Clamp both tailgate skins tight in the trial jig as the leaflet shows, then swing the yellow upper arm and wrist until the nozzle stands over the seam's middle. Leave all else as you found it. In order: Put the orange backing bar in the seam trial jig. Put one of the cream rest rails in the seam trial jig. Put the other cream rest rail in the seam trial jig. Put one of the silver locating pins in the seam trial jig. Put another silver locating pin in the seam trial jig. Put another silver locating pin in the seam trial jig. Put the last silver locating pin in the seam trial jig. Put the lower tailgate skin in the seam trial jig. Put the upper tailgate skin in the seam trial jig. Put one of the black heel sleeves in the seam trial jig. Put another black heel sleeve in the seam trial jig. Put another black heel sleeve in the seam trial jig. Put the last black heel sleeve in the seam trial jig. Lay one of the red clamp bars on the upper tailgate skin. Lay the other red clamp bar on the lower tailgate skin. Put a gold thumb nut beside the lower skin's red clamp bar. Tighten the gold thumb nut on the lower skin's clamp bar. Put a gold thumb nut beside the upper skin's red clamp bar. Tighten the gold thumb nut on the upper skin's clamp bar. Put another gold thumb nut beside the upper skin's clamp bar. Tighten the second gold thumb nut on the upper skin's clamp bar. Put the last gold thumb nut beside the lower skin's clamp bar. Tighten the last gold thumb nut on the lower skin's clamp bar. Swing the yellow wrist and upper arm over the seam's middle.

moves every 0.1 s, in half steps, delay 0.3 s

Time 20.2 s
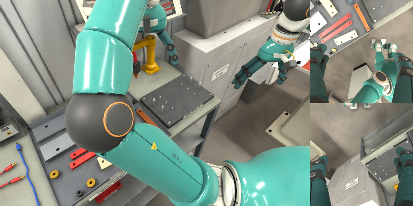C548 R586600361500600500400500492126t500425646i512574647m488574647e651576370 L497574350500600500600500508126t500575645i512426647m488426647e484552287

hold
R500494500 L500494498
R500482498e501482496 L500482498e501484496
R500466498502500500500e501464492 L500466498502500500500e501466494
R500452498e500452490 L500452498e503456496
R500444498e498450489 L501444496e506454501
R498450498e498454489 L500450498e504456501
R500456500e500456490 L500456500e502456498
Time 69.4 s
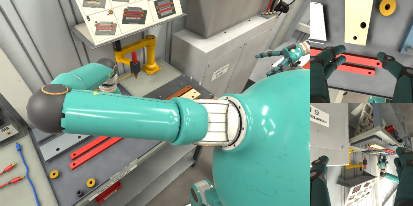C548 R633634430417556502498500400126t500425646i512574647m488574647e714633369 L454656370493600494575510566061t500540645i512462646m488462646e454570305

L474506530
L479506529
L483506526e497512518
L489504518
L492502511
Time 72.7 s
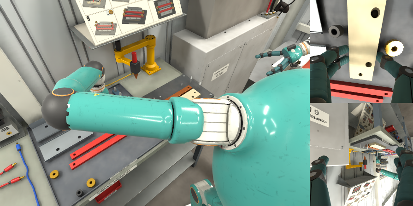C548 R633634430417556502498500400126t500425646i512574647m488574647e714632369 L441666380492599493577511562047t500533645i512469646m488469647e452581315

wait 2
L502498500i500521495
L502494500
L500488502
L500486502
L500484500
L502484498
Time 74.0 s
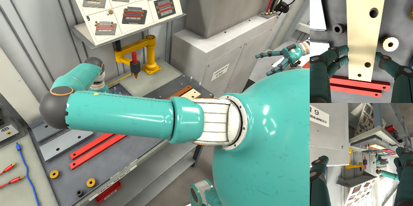C548 R633634430417556502498500400126t500425646i512574647m488574647e714632369 L442661379492599493577511562046t500532645i512469646m488469646e452578313

L531488475
L535490472
L535492472
L535492474
L539490476
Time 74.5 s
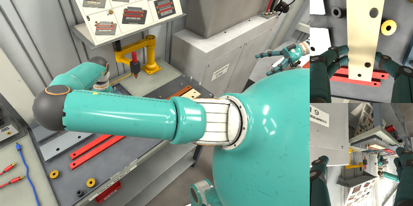C548 R633634430417556502498500400126t500425646i512574647m488574647e714632369 L450657374492599493577511562046t500532645i512469646m488469646e453572308

L542488481
L544484489500494500500
L547478498500488500500
L548474502500486500500
L550472507500486498500
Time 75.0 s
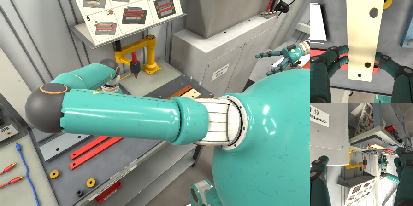C548 R633634430417556502498500400126t500425646i512574647m488574647e714632369 L461654368492599493576511564046t500532645i512469646m488469646e455568304

L547474510500488498500
L544478514500488500500
L542486517500482500500
L539490521500474500500
L533496520500472500500
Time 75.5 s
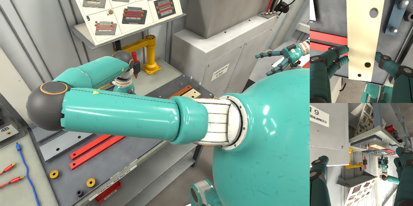C548 R633634430417556502498500400126t500425646i512574647m488574647e714632369 L475647371493599492567511574046t500532645i512469646m488469646e454569307

L531500522500472500500
L530500524500472500500
L528500525500474500500e500520536
L526500525500474500500e500516536
L528498523500474500500
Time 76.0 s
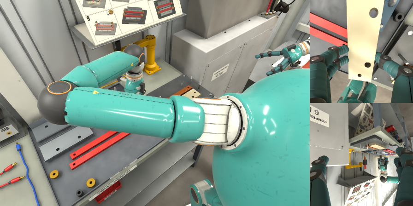C548 R633634430417556502498500400126t500425646i512574647m488574647e714632369 L483647376495599491547511588046t500532645i512469646m488469646e452577316

L530498524500474500500
L532496526500474500500
L532498526500474500500
L532498524500472500500
L530500524500472500500
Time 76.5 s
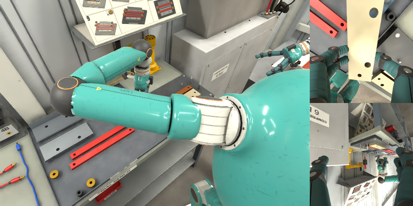C548 R633634430417556502498500400126t500425646i512574647m488574647e714633369 L491647383498599489524511596046t500532645i512469646m488469646e453582326

L530500524500474500500
L530500524502474500500
L528500523502474500500
L528498523500474500500
L530496524500474500500
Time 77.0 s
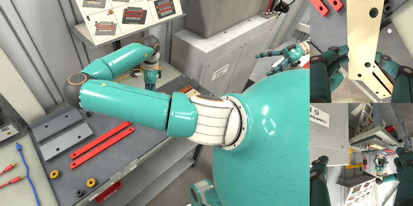C548 R633634430417556502498500400126t500425646i512574647m488574647e714633369 L500647390501599489498511599046t500532645i512469646m488469646e455587336

L530498524500472500500
L528498527500472500500
L529498529500478500500
L531498532500482502500
L531498532500484502500
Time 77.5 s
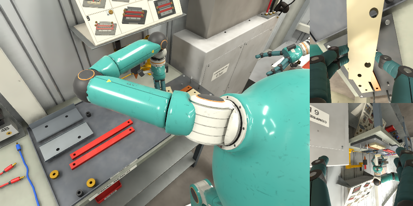C548 R633634430417556502498500400126t500425646i512574647m488574647e714633369 L508646397503599490473511596046t500532645i512469646m488469646e458591345

L531498534500484500500e520502538
L530498536500482500500
L530498538500482500500
L530498538502484500500
L530500536502484500500
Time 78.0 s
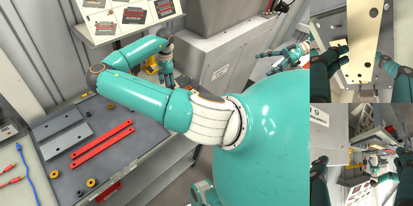C548 R633634430417556502498500400126t500425646i512574647m488574647e714633369 L517646407505599490455511589046t500532645i512469646m488469646e463593356

L530500536500482500500
L530500536500482500500
L527502533502482500500
L523506528502484500500
L517514519
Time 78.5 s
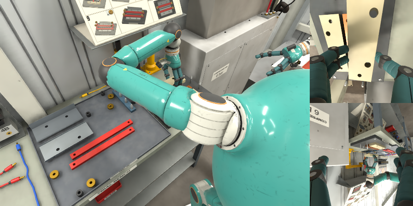C548 R633634430417556502498500400126t500425646i512574647m488574647e714633369 L524646416506599491443511581046t500532645i512469646m488469646e470595366

L510520512500498500500
L503524509
L501526506
L501524504496500497500
L499518504491500494500
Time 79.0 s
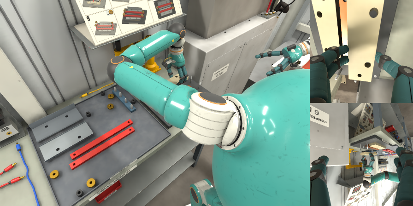C548 R633634430417556502498500400126t500425646i512574647m488574647e714633369 L528651422507599492437510577046t500532645i512469646m488469646e474597370

L499514504489500492500
L500512502491500492500
L497510504493500493500
L497508504493500495500
L500506502494500497500
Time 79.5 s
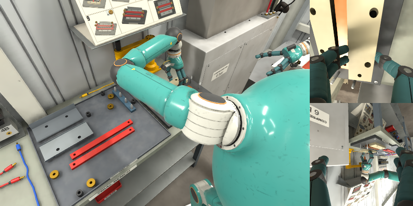C548 R633634430417556502498500400126t500425646i512574647m488574647e714633369 L528656423512598485438519576046t500532645i512469646m488469646e476601371

L500504502t500474492i500521493m500520495
L500502502498500500500
L500500500
hold
hold
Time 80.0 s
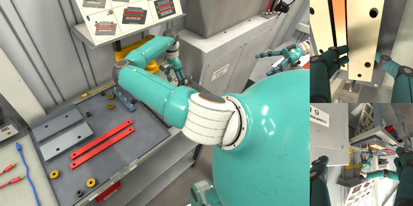C548 R633634430417556502498500400126t500425646i512574647m488574647e714633369 L528658423515597481438524575046t500532645i512469646m488469646e477602372

L500500500500500502500
L502500500497500504500
L502502498497502504500
L502502498497502504500
L502502498
L500504500
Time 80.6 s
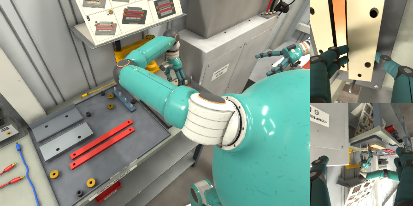C548 R633634430417556502498500400126t500425646i512574647m488574647e714633369 L528658423513597480439524575046t500532645i512469646m488469646e478602373

hold
L500504498
L500504498
hold
L498504500
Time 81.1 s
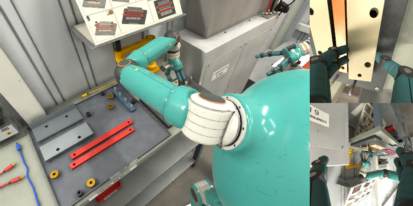C548 R633634430417556502498500400126t500425646i512574647m488574647e714633369 L528659423513597479439524575046t500532645i512469646m488469646e478602373

L498506500
L500504500
hold
hold
Lt500480495i500516496m500515497
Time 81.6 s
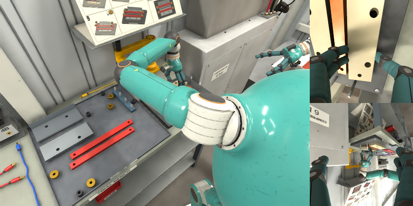C548 R633634430417556502498500400126t500425646i512574647m488574647e714633369 L528661423513597479439524575046t500532645i512469646m488469646e478603373

Lt500493499i500506499m500505499
Lt500501500i500499500m500499500
Lt500502500i500498500m500498500
Lt500503500i500497500m500497500
L500500500t500503500i500496500m500496500
Li500496500m500496500
hold
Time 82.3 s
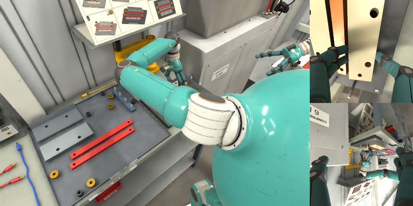C548 R633634430417556502498500400126t500425646i512574647m488574647e714633369 L528661423512597479439524575051t500535645i512467646m488467646e478603373

Lt500501500i500498500
Lt500501500
Lm500499500
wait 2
L500498500
L500496500502500500500
L500492500506500501500
L500488500508500503500
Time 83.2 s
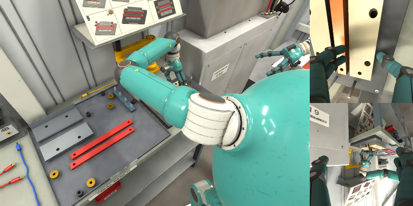C548 R633634430417556502498500400126t500425646i512574647m488574647e714633369 L528661423512597479439524575058t500538645i512463646m488463646e478603373

L498484500508500503500
L498482500508500501500
L496482497510500504500
L495482493511504504500
L495478485510510504500
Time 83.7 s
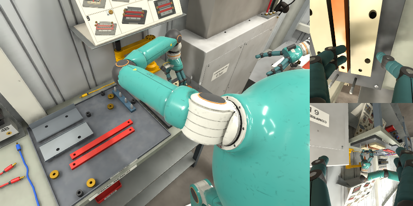C548 R633634430417556502498500400126t500425646i512574647m488574647e714633369 L528657423510598485438518577058t500538645i512463646m488463646e476601372

L492474478509516506500
L486472473511522508500
L483474471511524506500
L477480468508528503500
L473488469502532500500
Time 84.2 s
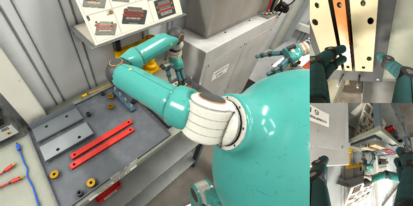C548 R633634430417556502498500400126t500425646i512574647m488574647e714633369 L525651418504600495447506584058t500538645i512463646m488463646e472597367

L469494470500536500500
L469496470500536500500
L467496470500534500500
L464498471500536500500
L466500472500536500500
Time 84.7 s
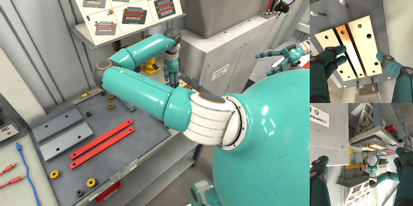C548 R633634430417556502498500400126t500425646i512574647m488574647e714633369 L518647410502600498475502597058t500538645i512463646m488463646e464593358

L468500472502536500500
L468500472502536500500
L466498472502536500500
L466498472500534500500
L467498470500534502500
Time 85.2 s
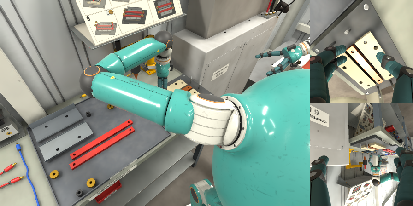C548 R633634430417556502498500400126t500425646i512574647m488574647e714633369 L509647402501600499509501600058t500538645i512463646m488463646e458590347

L463500469500536502500
L458502474502534500500
L457502480502532500500
L456502486500530500500e492476462
L451502491498530500500
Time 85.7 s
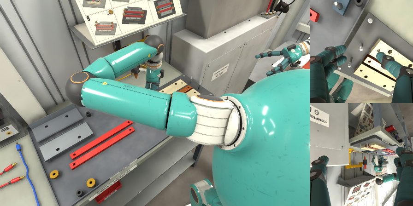C548 R633634430417556502498500400126t500425646i512574647m488574647e714633369 L499647394500600500541500591058t500538645i512463646m488463646e454586334

L448502495500530500500
L446504495500528500500
L448506495500528500500
L452506496500526500500
L460504495500522500500
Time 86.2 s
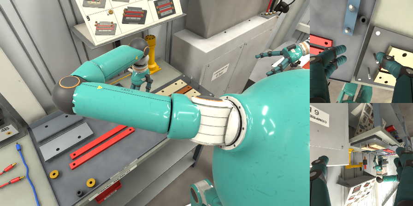C548 R633634430417556502498500400126t500425646i512574647m488574647e714633369 L485648391500600500565500576058t500538645i512463646m488463646e453581324

L470502497500514500500
L480502499500508500500
hold
L498500500
hold
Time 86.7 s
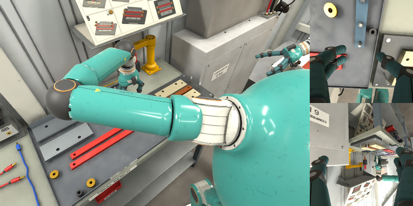C548 R633634430417556502498500400126t500425646i512574647m488574647e714633369 L475649390500600500577500564058t500538645i512463646m488463646e452579320

hold
Lt500502501i500497501m500498501
Lt500511503i500489503m500489503
Lt500523503i500477503m500477503
Lt500528501i500473501m500469500
Lt500525498i500474497m500477498
Lt500514498i500483497m500484497
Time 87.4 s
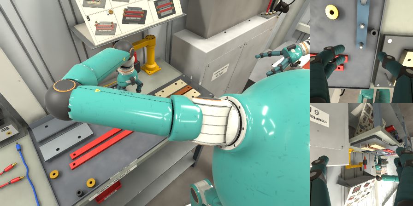C548 R633634430417556502498500400126t500425646i512574647m488574647e714633369 L475649390500600500577500563078t500548648i512453649m488453649e452579320

Lt500509498m500492498
Li500496499
Lt500503499
Lt500492499i500508500m500509500
Lt500488499i500512500m500512500
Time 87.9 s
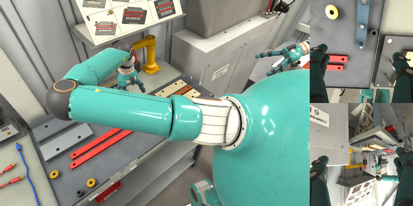C548 R633634430417556502498500400126t500425646i512574647m488574647e714633369 L475649390500600500577500563126t500574646i512426647m488427647e452579320

Li500511500m500511500
Lt500491499i500510499m500510499
Lt500493500i500511500m500511500
Lt500493500i500511500m500511500
Lt500494500i500512500m500512500
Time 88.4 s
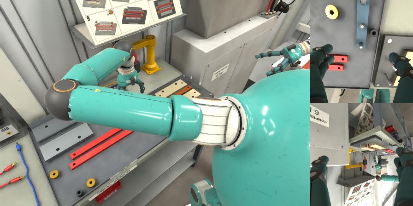C548 R633634430417556502498500400126t500425646i512574647m488574647e714633369 L475649390500600500577500563106t500563645i512439647m488440647e452579320

Lt500493500i500511500m500511500
Lt500493500i500511500m500511500
Lt500492500i500512500m500512500
Lt500492500i500512500m500512500
Lt500491500i500512500m500512500
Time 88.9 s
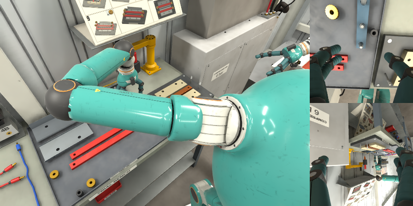C548 R633634430417556502498500400126t500425646i512574647m488574647e714633369 L475649390500600500577500563079t500552646i512456647m488456647e452579320

Lt500491500i500512500m500512500
Lt500491500i500512500m500512500
Lt500488500i500512500m500512500
Lt500488500i500506500m500506500
Lt500488500i500505500m500505500
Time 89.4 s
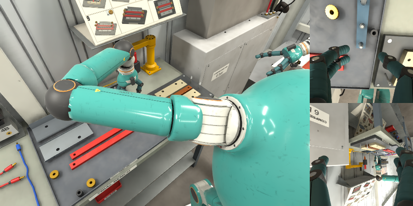C548 R633634430417556502498500400126t500425646i512574647m488574647e714633369 L475649390500600500577500563046t500538646i512475647m488475647e452579320

Lt500488500i500503500
Lt500497499i500504499m500504499
Lt500491497i500510497m500509497
Lt500498500i500501500m500501500
Lt500490497i500506498m500506498
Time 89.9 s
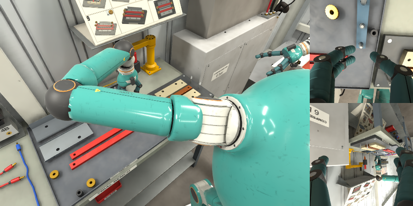C548 R633634430417556502498500400126t500425646i512574647m488574647e714633369 L475649390500600500577500563024t500523646i512482647m488482647e452579320

Lt500501501i500496501m500496501
Lt500500501
L500502500
L500502500500502500500
L500502498
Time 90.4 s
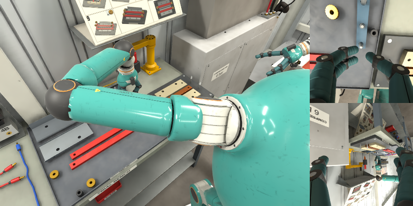C548 R633634430417556502498500400126t500425646i512574647m488574647e714633369 L475649390500600500577500563017t500519644i512485646m488484646e452579320

L502502498
hold
L502502500502500500500
L502504500
L502504500
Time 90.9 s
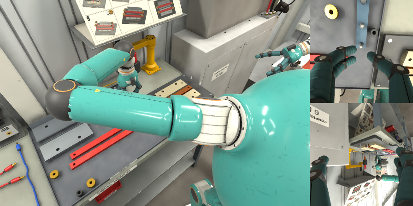C548 R633634430417556502498500400126t500425646i512574647m488574647e714633369 L475649390500600500578500563020t500519645i512483646m488482646e452579320

L502506500
L500510498
L500512498
L500514500
L500516500
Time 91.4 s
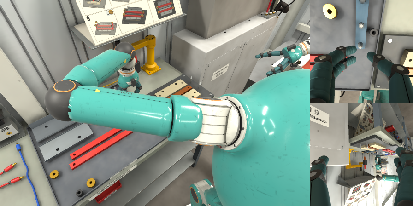C548 R633634430417556502498500400126t500425646i512574647m488574647e714633369 L476651390500600501578499563020t500519645i512483646m488482646e452580320

L500516500
L500516500
L498514500
L498510500
L500508500
